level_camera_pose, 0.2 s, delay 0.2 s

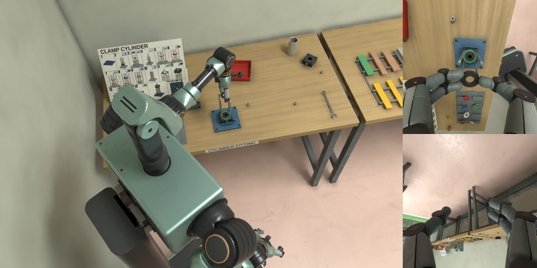R 137 1371 390, 33 85 42, -79 0 61, 70, tips 0 -44 145, 12 43 147, -12 43 147. L -6 1270 1031, -2 100 -1, 15 0 -99, 25, tips 0 23 130, 12 -18 130, -12 -20 131. Base. Camera 2317, -7 84 54, 100 9 0
R534843348533585542421500561070t500500500i500500500m500500500 L498818508498600499515500401025t500500500i500500500m500500500 B500500500

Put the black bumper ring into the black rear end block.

Rt500501500 L498819508494600499515499401010t500498499i500502499m500502499
